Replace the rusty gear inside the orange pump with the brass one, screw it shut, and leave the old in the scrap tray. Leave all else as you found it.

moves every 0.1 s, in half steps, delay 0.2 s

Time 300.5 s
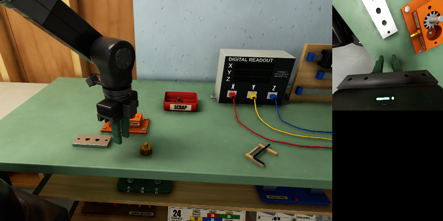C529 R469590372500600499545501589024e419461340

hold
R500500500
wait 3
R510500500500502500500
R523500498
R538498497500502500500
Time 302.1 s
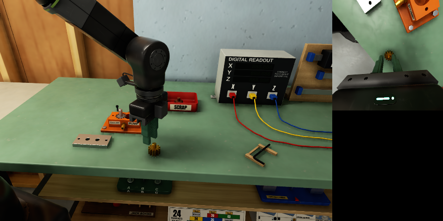C529 R490590372500600500549500587024e431465344

hold
hold
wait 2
R497502500
R497506500
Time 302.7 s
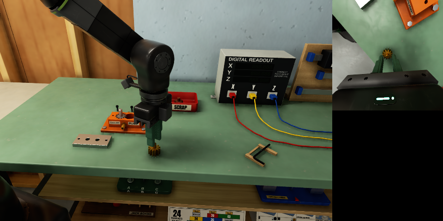C529 R492592372501600501550499587024e433466345

R499510498
R499510498
R499512498497500500500
R497512500
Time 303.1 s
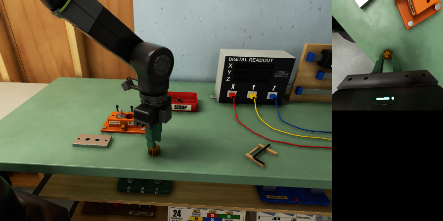C529 R492594372501600500550499587024e434466346

R497508500
R497504500
R499502498
hold
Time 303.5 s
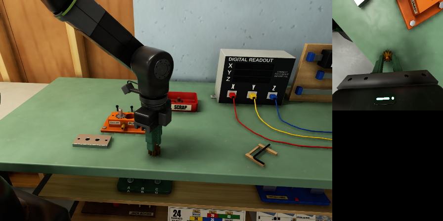C529 R491596372501600499550500587024e435467347

hold
R497500500
R497500500500500500476
hold
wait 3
